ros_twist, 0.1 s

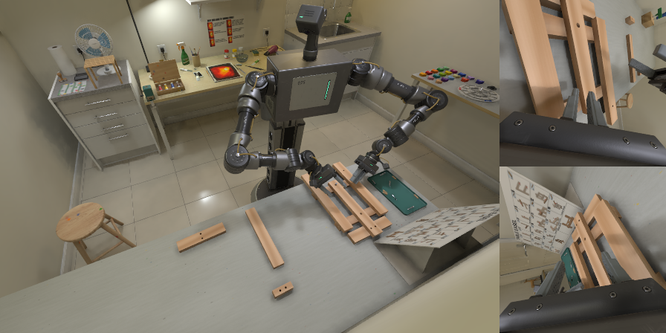R 506 9 147, 52 63 -57, -8 -63 -77, 68. L 436 160 87, 32 -66 -68, -28 -75 60, 16. Base. Camera 1031 -510 975, -67 15 -73, 23 97 -2

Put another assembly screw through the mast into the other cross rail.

right_twist: {linear: {x: 0.000, y: 0.000, z: 0.000}, angular: {x: 0.00, y: 0.00, z: 0.00}}
right_gripper: {position: 0.068}
left_twist: {linear: {x: 0.048, y: 0.090, z: -0.010}, angular: {x: -0.20, y: 0.94, z: 1.26}}
left_gripper: {position: 0.016}
cmd_vel: {linear: {x: 0.000, y: 0.000}, angular: {z: 0.00}}
